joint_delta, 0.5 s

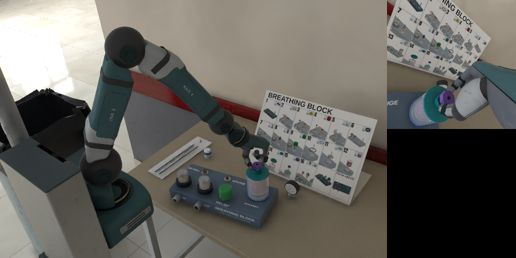R joints 31 17 130 -5 0, 474 -230 183, 0 -1 -100, 86 -51 0, 16, tips 15 25 124, 15 67 125, 7 45 63. Torso joints 693. Base. Camera -354 -816 996, 58 61 -54, 66 -74 -12

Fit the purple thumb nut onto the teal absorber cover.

R500500500499500498t482503500i518497500m500500504
